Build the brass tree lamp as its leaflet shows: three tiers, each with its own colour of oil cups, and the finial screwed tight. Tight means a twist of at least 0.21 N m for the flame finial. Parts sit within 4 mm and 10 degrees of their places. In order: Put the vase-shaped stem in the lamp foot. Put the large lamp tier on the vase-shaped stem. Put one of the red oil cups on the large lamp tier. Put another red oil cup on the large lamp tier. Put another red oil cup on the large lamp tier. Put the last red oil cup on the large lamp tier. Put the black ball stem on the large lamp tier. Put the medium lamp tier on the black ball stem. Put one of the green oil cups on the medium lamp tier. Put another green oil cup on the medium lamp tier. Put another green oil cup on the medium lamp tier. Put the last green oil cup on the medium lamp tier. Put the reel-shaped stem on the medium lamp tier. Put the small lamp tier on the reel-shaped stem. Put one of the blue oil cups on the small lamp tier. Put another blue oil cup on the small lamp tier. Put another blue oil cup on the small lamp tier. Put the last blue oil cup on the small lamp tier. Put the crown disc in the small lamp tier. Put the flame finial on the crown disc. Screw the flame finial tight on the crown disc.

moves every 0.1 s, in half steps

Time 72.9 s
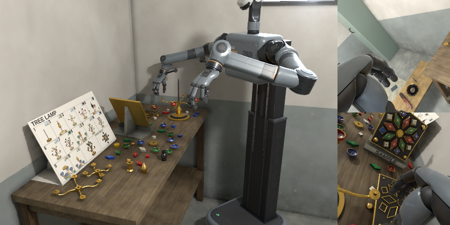C520 R479657808502600499432501427058t517509623i527584624m506584624r487540566e569579797 L526593545497600501569501572058t517490623i527416624m506416624r487460566e631577559

R483526543502536501500
R481526542502536501500
R482528540502536501500
R484528541502538501500
R484530539502538501500e487506495
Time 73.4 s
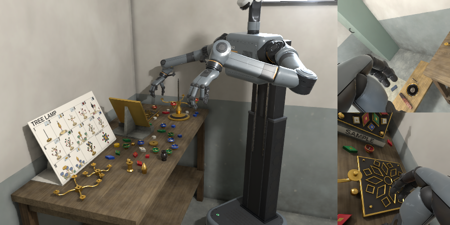C520 R474665820502600499411501454058t517509623i527584624m506584624r487540566e566583795 L526593545497600501569501572058t517490623i527416624m506416624r487460566e631577559

R484530539504536502500
R484530537504536502500
R484534537501536503500
R485536537501536503500
R487536534502536501500
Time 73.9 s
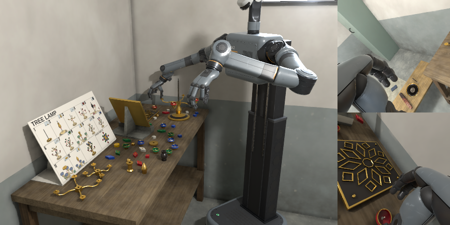C520 R469674830500600499401500487058t517509623i527584624m506584624r487540566e560587792 L526593545497600501569501572058t517490623i527416624m506416624r487460566e631577559

R487532529502534501500
R489528526502528501500
R493522519502522501500
R496516512503514499500
R499508506503508499500
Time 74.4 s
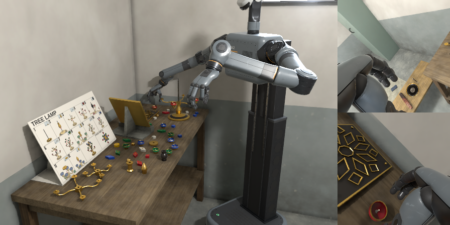C520 R467681836500600500401500511058t517509623i527584624m506584624r487540566e555591789 L526593545497600501569501572058t517490623i527416624m506416624r487460566e631577559

R499502502
hold
hold
R497510496
R495520493
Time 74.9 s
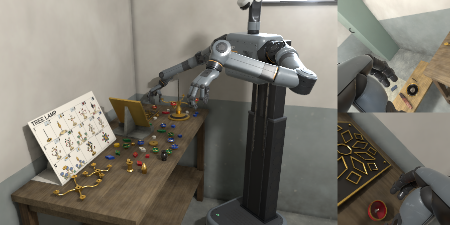C520 R467682837500600501401500513058t517509623i527584624m506584624r487540566e554592788 L526593545497600501569501572058t517490623i527416624m506416624r487460566e631577559

R492530489
R492536489499498502500t500504500i500497500m500497500
R494534495t500509500i499491500m500492500
R497528496500500500500t500513500i499488500m500488500
R498520495t500511500i499489500m500489500
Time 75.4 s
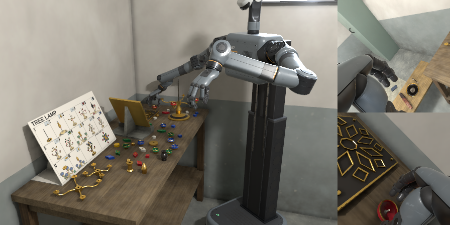C520 R465690835499600500401499512042t517517623i526576625m506576624r487540566e544598780 L526593545497600501569501572058t517490623i527416624m506416624r487460566e631577559

R504516493t500503500i500499500m500499500e481514477
Rt501506499i500499499m500499499r500500498e492514485
Rt501509499i500497499m500497499r500500497
Ri500495500m500495499
Rt501508499i500494500m500494499r500500497
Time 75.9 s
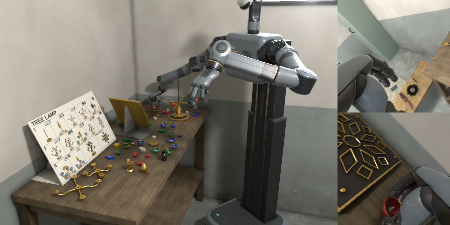C520 R465692834500600500401500512035t517522623i526573624m506573624r487540564e542600777 L526593545497600501569501572058t517490623i527416624m506416624r487460566e631576559

Rt501510498i499493499m500493499r500500497
Rt501513498i499493499
Rt501514497i499493498m500492498r500501498
hold
Rt501516496i499492498r500501498
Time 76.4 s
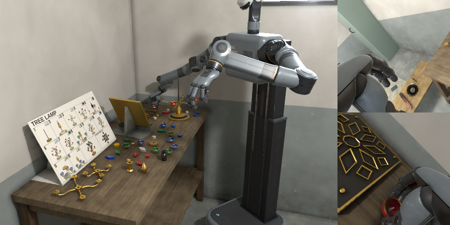C520 R465692834499600500401499512033t517522624i526571624m506572625r487541560e542600777 L526593545497600501569501572058t517490623i527416624m506416624r487460566e631576559

Rt501517496m500491497r500501498
Rt501514497i500493499m500493498r500501498
Rr500501498
R498490504
R497472505
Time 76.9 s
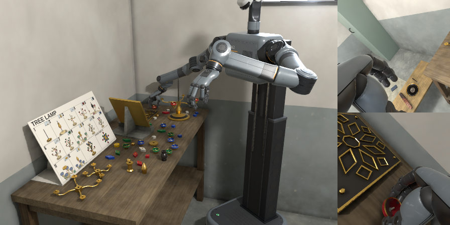C520 R465691834499600500401499512033t516522623i526571624m506572625r486543557e543600777 L526593545497600501569501572058t517490623i527416624m506416624r487460566e631576559

R502450505500502500500
R512430499500506500500
R526420493499508502500t502516497i499492499m500492498r500500499
R542418488499510502500t502518496i499491498m500491497e602442559
R557424484497510501500t502520495m500490497
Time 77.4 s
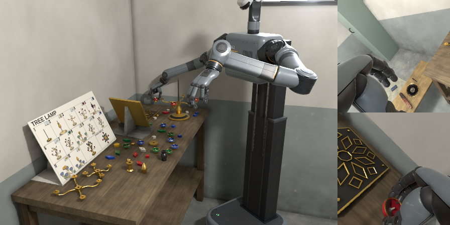C520 R470673834500600501402500518032t517523623i526570625m506572625r486543556e568592792 L526593545497600501569501572058t517490623i527416624m506416624r487460566e631576559

R570434482497510501500t502519495m500489497
R579444482500510500500
R584454480500510500500e609496493
R589460480497510501500e609532471
R591464481497512501500e605548453
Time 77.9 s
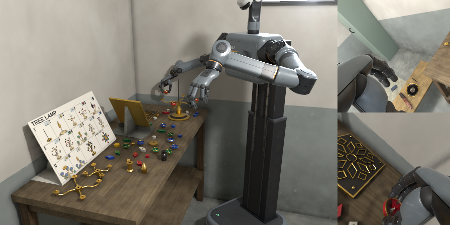C520 R492659828500600500404500527032t517523623i526570624m506572625r486543556e597586793 L526593545497600501569501572058t517490623i527416624m506416624r487460566e631577559

R590468478500512500500e595552441
R591474475501512498500e588556428
R588480473498510499500e573554423
R577486472498508499500e558550422
R563494474499506497500e543536434
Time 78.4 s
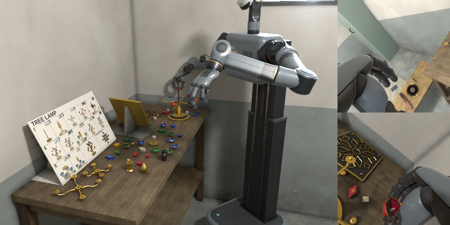C520 R515652821499600501407499537032t517523623i526570624m506572625r486543556e620600774 L526593545497600501569501572058t517490623i527416624m506416624r487460566e631577559

R545502478499506497500
R527504487
Rt501515497i500493499m500491497
R502502501t501512497i500495499m500492497
hold
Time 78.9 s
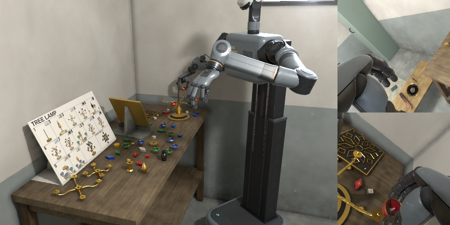C520 R522652818500600500408500539032t516523623i526570625m506572625r486543556e624602768 L526593545497600501569501572058t517490623i527416624m506416624r487460566e631577559

R500500500
R500504496
R500514491499500502500
R498520490
R499524493
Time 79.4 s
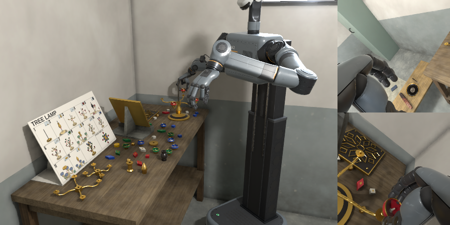C520 R521655816499600500408499539032t516522623i526570624m506572624r486543556e624603767 L526593545497600501569501572058t517490623i527416624m506416624r487460566e631577559

R500522496
R501520498
R501516498
R501512498
R500508500
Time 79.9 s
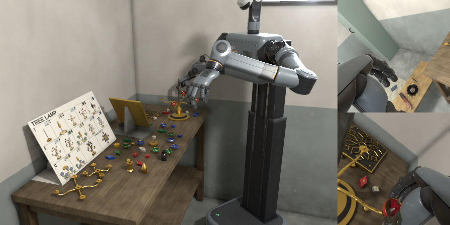C520 R521660816499600500408499539032t516522623i526570624m506572624r486543556e624605765 L526593545497600501569501572058t517490623i527416624m506416624r487460566e631577559

hold
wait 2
R500498500t501507499i500498500m500496499
Rt500501500i500499500m500499500
R500498500t500499500i500501500m500501500
R500498500t500498500i500502500m500502500
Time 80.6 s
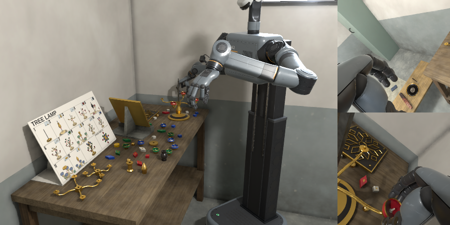C520 R521660816499600500408499539035t516520623i526571625m506573624r486543556e623605765 L526593545497600501569501572058t517490623i527416624m506416624r487460566e631577559

Rt500498500i500503500m500502500
Rt500498500i500503500m500503500
Rt500492500i501509500m500508500r500499504
Rt500490500i501510500m500509500r500499505
Ri501508500r500499505
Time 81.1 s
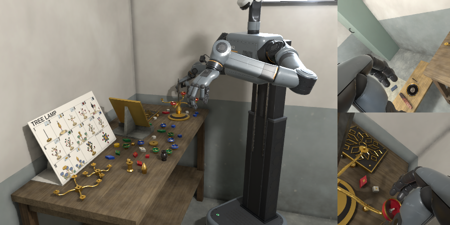C520 R521660816499600500408499539054t516512623i527581625m506582625r487542560e623605765 L526593545497600501569501572058t517490623i527416624m506416624r487460566e631577559

Rr500499505
Rr500499505
R500494500t501500500i500501500r500499504
R500476500
R493458501
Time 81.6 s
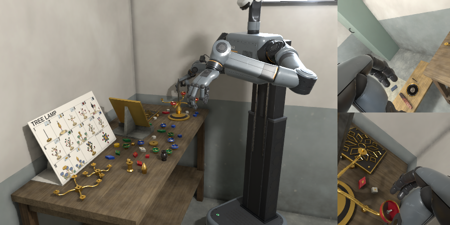C520 R521656816499600500408499539058t517510623i527584625m506584624r487540566e624604766 L526593545497600501569501572058t517490623i527416624m506416624r487460566e631577559

R471446503500496500500e480498521
R447442507500492500500e457514527
R425446506500490500500e438512542
R411456497500490500500
R409472476500490500500
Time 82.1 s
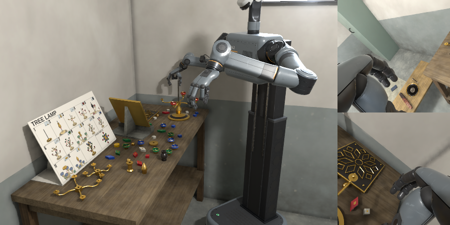C520 R503643816499600500405499532058t517510623i527584625m506584624r487540566e612605775 L526593545497600501569501572058t517490623i527416624m506416624r487460566e631577559

R415488452500490500500
R424500434500490500500
R428508425500490500500
R433516421500490500500
R436522418500490500500
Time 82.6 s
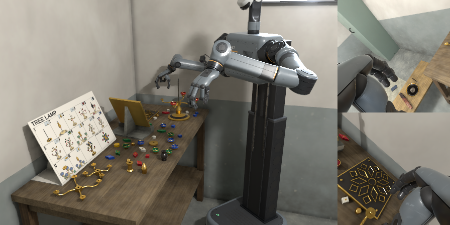C520 R483644797500600500403500523058t517510623i527584625m506584624r487540566e596610778 L526593545497600501569501572058t517490623i527416624m506416624r487460566e631577559

R440526420500490500500
R442530421500490500500
R440534424499490502500
R439540426499490502500
R436546431500490500500
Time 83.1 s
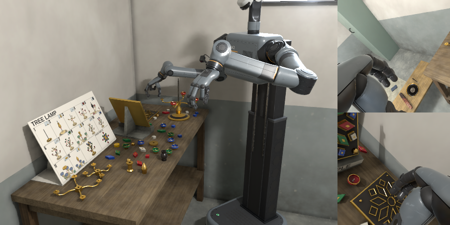C520 R467654776500600500401500514058t517510623i527584625m506584624r487540566e582616775 L526593545497600501569502572058t517490623i527416624m506416624r487460566e631577559

R436550436500490500500
R435556442500490500500
R437560448501490503500
R436564449501490503500
R440566456500490500500
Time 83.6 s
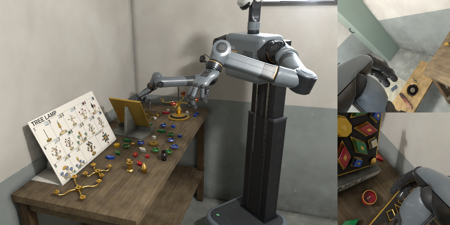C520 R449670761500600500400500504058t517510623i527584625m506584624r487540566e565620767 L526593545497600501569502572058t517490623i527416624m506416624r487460566e631577559

R445560463500490500500
R454552472499492502500
R466540483
R479528489499498502500
hold
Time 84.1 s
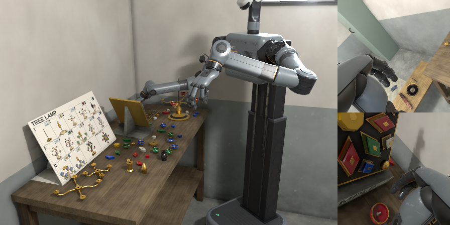C520 R439681755500600500400500499058t517510623i527584625m506584624r487540566e552621760 L526593545497600501569501572058t517490623i527416624m506416624r487460566e631577559

R498502499
hold
hold
R501510498
R499520497
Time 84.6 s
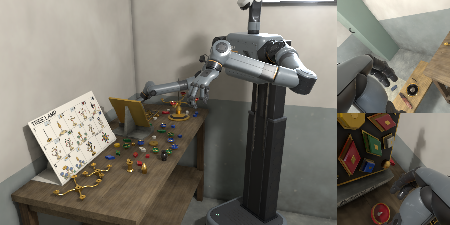C520 R439683755500600500400500499058t517510623i527584625m506584624r487540566e552621759 L526593545497600501569501572058t517490623i527416624m506416624r487460566e631577559

R499530497502498501500
R499534497t500503500i500497500m500497500
R500532496t500509500i499492500m500492500
R500526496t500512500i499488500m500488500
R500520500t500511500i499488500m500488500
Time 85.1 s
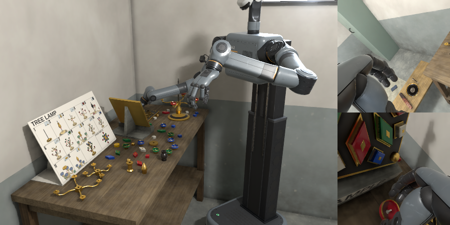C520 R438690754500600500400500498039t517519624i526574625m506574625r487540566e550622756 L526593545497600501569501572058t517490623i527416624m506416624r487460566e631577559

R502514501t500502500i500499500m500499500
R500506500t500508499i500497499m500497499r500500498
Rt501516496i500494498m500494497r500500497
Rt501518496i499491498m500491497
Rt501518496i499490498m500489497r500500497
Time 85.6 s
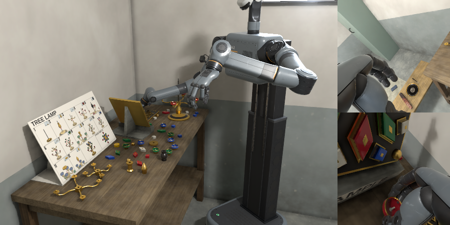C520 R438692754500600500400500498032t517524623i526571624m506573624r487540563e550622755 L526593545497600501569501572058t517490623i527416624m506416624r487460566e631577559

Rt501517496r500500497
hold
Rr500500497
hold
hold
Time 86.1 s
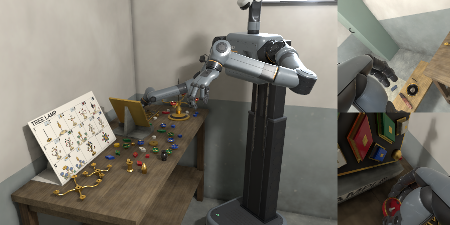C520 R438692755500600500400500498032t517523623i526570624m506572624r487540559e550622755 L526593545497600501569501572058t517490623i527416624m506416624r487460566e631577559

R500480500r500501498
R502458501
R507438508500492500500
R516426517500482500500r500501499
R528420528500476500500
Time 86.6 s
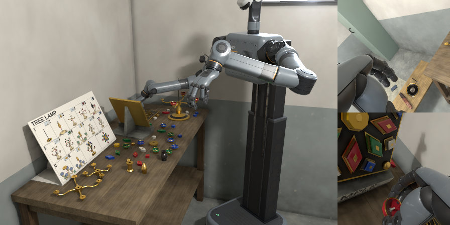C520 R441677757499600501401499490032t517523623i526570624m506572624r487542557e553620762 L526593545497600501569501572058t517490623i527416624m506416624r487460566e631577559

R541420539498472499500
R549426545499470497500
R553430550499472497500
R554434552498472499500
R557436556498472499500
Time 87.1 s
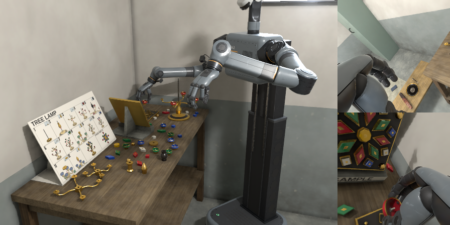C520 R455658770499600501407499464032t517523623i526570624m506572624r487542557e565609780 L526593545497600501569501572058t517490623i527416624m506416624r487460566e631577559

R558440557500472500500
R560444558500472500500
R563446561499470497500
R565452562499470497500
R566464565498472499500
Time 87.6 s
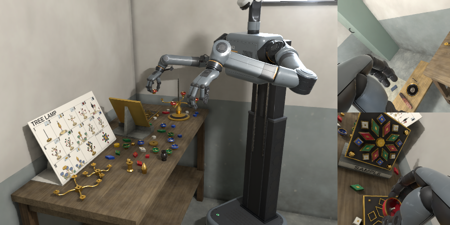C520 R471644786499600501420500440032t517523623i526570624m506572624r487542557e577599789 L526593545497600501569501572058t517490623i527416624m506416624r487460566e631577559

R566482565498474499500
R556512553499474497500
R541538539501478498500
R522546523500484500500
R509538509498488499500
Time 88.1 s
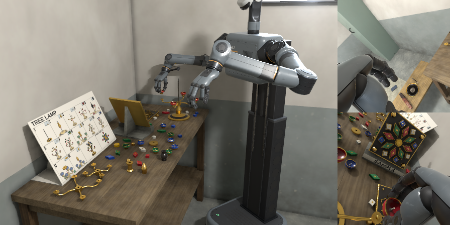C520 R482651796499600500433499426032t517523623i526570624m506572624r487542557e582597790 L526593545497600501569501572058t517490623i527416624m506416624r487460566e631577559

R502520501
hold
hold
hold
hold
hold
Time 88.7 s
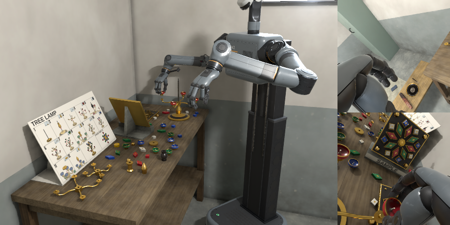C520 R483652796500600500434499425032t517523623i526570624m506572624r487542557e580598790 L526593545497600501569501572058t517490623i527416624m506416624r487460566e631577559

R501510503
R504518502
R504522500
R502522501
R502522501
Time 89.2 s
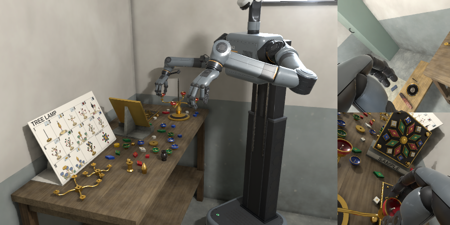C520 R483657797500600500434499425032t517523623i526570624m506572624r487542557e580599789 L526593545497600501569501572058t517490623i527416624m506416624r487460566e631577559

R500518500
R500514500
R502512501
hold
hold
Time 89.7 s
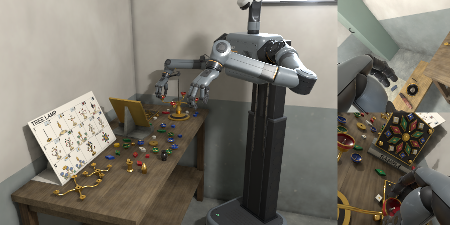C520 R483660797500600500434499425031t517523623i526570624m506572624r487542557e580601788 L526593545497600501569501572058t517490623i527416624m506416624r487460566e631577559

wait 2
Rt501509498i500496499m500495499
R500498500t499500500i500499500m500499500
Rt500499500i500501500m500501500
Rt500499500i500502500m500502500
Rt500499500i500503500m500502500
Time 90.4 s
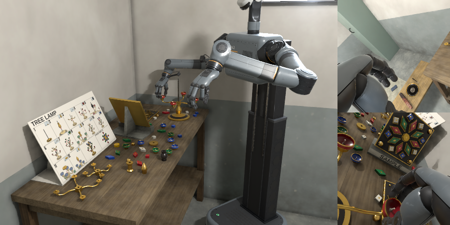C520 R483660797500600500434499425036t517521623i526572624m506574625r487542557e580601788 L526593545497600501569501572058t517490623i527416624m506416624r487460566e631577559

Rt500498500i500503500m500503500
Rt500491500i501508500m500508500r500499504
Rt500489500i501510500m500509500r500498506
Rr500498506
Rr500499505
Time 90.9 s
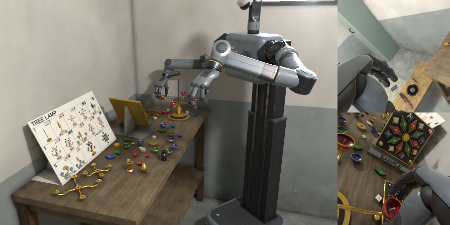C520 R483660797500600500434499425057t516510623i527583624m506583625r487540563e580601788 L526593545497600501569501572058t517490623i527416624m506416624r487460566e631577559

Rr500500504
R500496500
R500478500
R500460496r500500501
R501444480499502497500
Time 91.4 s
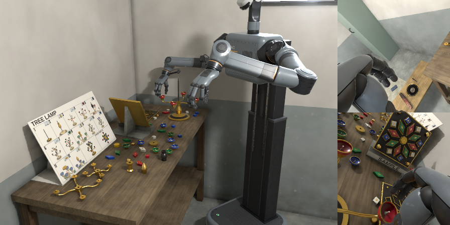C520 R483654796500600500434500425058t516509623i527583624m506584625r487540566e581599789 L526593545497600501569501572058t517490623i527416624m506416624r487460566e631577559

R500436460496504495500
R499452432494504495500
R498474407494504495500t500501500
R499494396494504495500
R500504394492504494500
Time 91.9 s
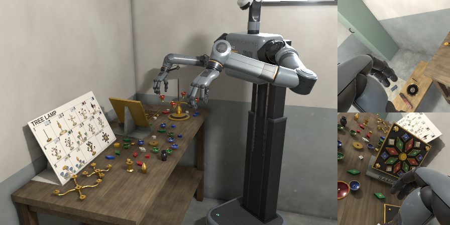C520 R483646774505600495431500428058t516510623i527583624m506584625r487540567e584599789 L526593545497600501569501572058t517490623i527416624m506416624r487460566e631577559

R500512394492504494500
R499516396491504495500
R499518396491506495500
R499520396494506495500
R499522396494504495500
